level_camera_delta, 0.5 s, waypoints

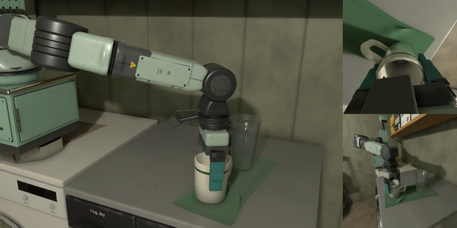R 94 372 674, 0 100 0, 8 0 -100, 82. Camera 440, 0 31 95, 100 0 0

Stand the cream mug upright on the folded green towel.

R500510500500500500490
